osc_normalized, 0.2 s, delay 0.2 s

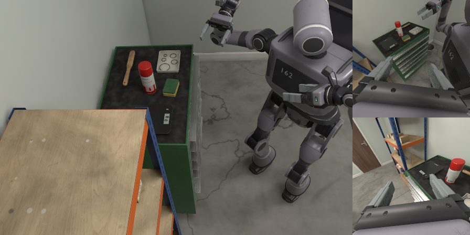R 288 -361 273, 90 29 -34, 31 -95 0, 94. L 326 98 312, 13 -87 -48, -95 2 -30, 94. Camera 1089 456 1211, -34 -51 -79, -75 65 -10

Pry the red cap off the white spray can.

[0.185, -0.194, -0.139, -0.014, 0.061, -0.087, -1.00, 0.000, 0.000, 0.000, 0.000, 0.000, 0.000, -1.00]
